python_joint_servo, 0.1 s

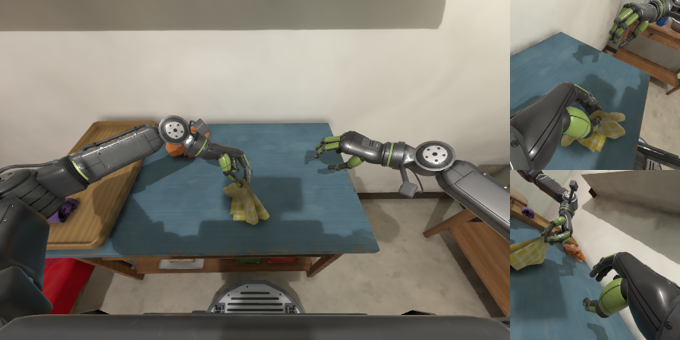R joints 24 68 -30 110 124 -36 -58, 458 -203 922, 28 49 -82, 41 71 57, 40, tips 15 19 124, 24 74 125, 6 74 125, -10 40 66, -21 39 60. L joints 66 43 -74 101 106 -58 19, 403 37 888, -59 -38 -71, -69 70 19, 1, tips 15 -42 122, 23 -57 125, 7 -58 125, -10 -43 56, -22 -42 51. Torso joints 368. Base. Head 0 51. Camera 98 -1 1330, 62 0 -78, 0 -100 0
right.servo_j([0.422, 1.194, -0.531, 1.927, 2.156, -0.631, -1.009])
right.gripper.move(0.040)
right.move_thumb(0.015, 0.019, 0.124)
right.move_index(0.024, 0.074, 0.125)
right.move_middle(0.006, 0.074, 0.125)
right.move_ring(-0.010, 0.040, 0.066)
right.move_little(-0.021, 0.039, 0.060)
left.servo_j([1.149, 0.753, -1.285, 1.757, 1.848, -1.013, 0.333])
left.gripper.move(0.001)
left.move_thumb(0.015, -0.042, 0.122)
left.move_index(0.023, -0.057, 0.125)
left.move_middle(0.007, -0.058, 0.125)
left.move_ring(-0.010, -0.043, 0.056)
left.move_little(-0.022, -0.042, 0.051)
torso.move(0.368)
base.move(0.000, 0.000, 0.000)
head.move(0.002, 0.899)

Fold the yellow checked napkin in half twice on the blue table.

right.servo_j([0.421, 1.194, -0.530, 1.927, 2.157, -0.631, -1.010])
right.move_thumb(0.015, 0.020, 0.124)
right.move_index(0.024, 0.075, 0.125)
right.move_little(-0.021, 0.039, 0.059)
left.servo_j([1.156, 0.659, -1.312, 1.643, 1.830, -1.040, 0.332])
left.gripper.move(0.000)
left.move_thumb(0.017, -0.055, 0.117)
left.move_index(0.022, -0.050, 0.122)
left.move_middle(0.005, -0.050, 0.121)
head.move(0.002, 0.897)
